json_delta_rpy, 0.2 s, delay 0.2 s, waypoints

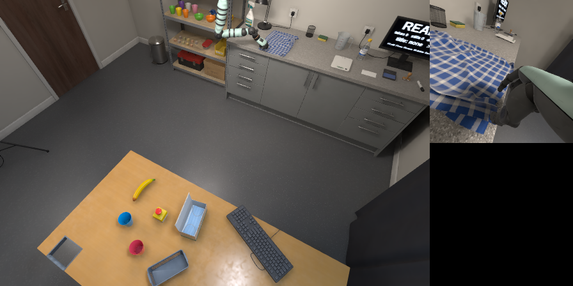R 368 172 91, 9 29 -95, 100 1 9, 30, tips 15 16 124, 23 77 125, 5 43 74, -11 40 66, -27 38 59. Base. Camera 1042 -2018 1442, -30 51 -80, 87 50 0

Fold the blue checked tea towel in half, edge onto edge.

{"arm": {"position": {"x": -4.1, "y": 8.1, "z": 2.9}, "rotation": {"roll": -0.6, "pitch": 2.0, "yaw": -1.0}, "grip": 0.27, "thumb": {"thumb_x": -0.6, "thumb_y": 1.4, "thumb_z": 0.2}, "index": {"index_x": -0.2, "index_y": -2.9, "index_z": 0.0}, "middle": {"middle_x": 0.0, "middle_y": 0.0, "middle_z": 1.1}, "ring": {"ring_x": 0.0, "ring_y": 0.0, "ring_z": 1.1}, "little": {"little_x": 0.0, "little_y": -0.2, "little_z": -0.5}}, "base": {"forward": 0.2, "left": 0.2, "turn_left": 0.0}}
